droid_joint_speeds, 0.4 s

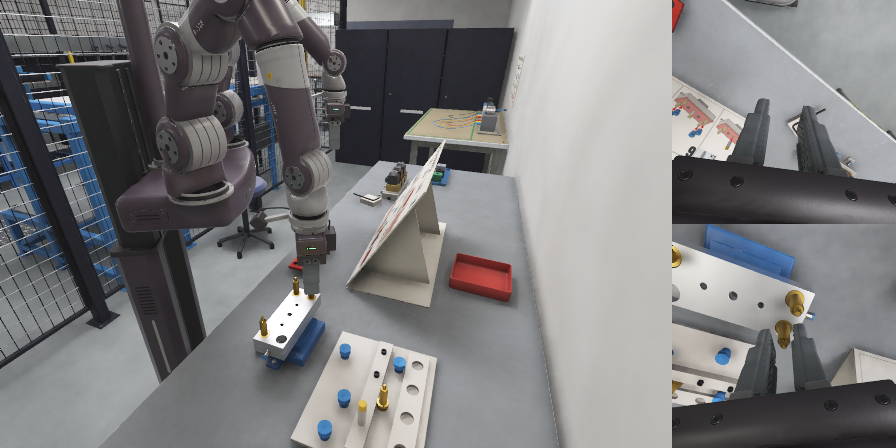R joints 39 16 28 122 0 14 -40, 275 -365 949, 0 0 -100, 0 100 0, 20. L joints -10 6 18 110 0 46 7, 386 133 1086, 0 0 -100, 5 100 0, 30. Torso joints 761. Base. Camera 247 -892 1353, 13 88 -47, 99 -14 0

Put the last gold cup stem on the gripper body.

[0.06, -0.17, -0.19, -0.01, 0.00, 0.38, -0.06, 0.70, 0.00, 0.00, 0.00, 0.00, 0.00, 0.00, 0.00, 0.69, 0.000, 0.000, 0.000, 0.000]
